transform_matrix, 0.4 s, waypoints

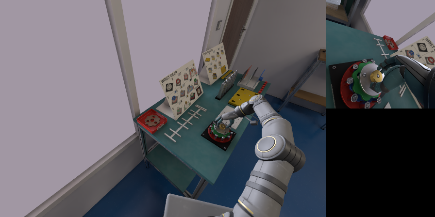R 566 -70 890, 1 0 -100, 3 100 0, 37, tips 13 14 104, 20 64 105, 6 64 105. Base. Camera 21 175 1481, 72 15 -68, 20 -98 0
matrix: -1.000 0.026 0.007 0.566 0.026 1.000 0.001 -0.070 -0.007 0.001 -1.000 0.890; gripper: 0.037; thumb: 0.013 0.014 0.104; index: 0.020 0.064 0.105; middle: 0.006 0.064 0.105
base: 0.000 0.000 0.000

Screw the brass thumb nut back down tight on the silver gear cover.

matrix: -1.000 0.022 0.004 0.566 0.022 1.000 0.001 -0.070 -0.004 0.001 -1.000 0.890; gripper: 0.028; thumb: 0.013 0.019 0.104; index: 0.020 0.059 0.105; middle: 0.006 0.060 0.105
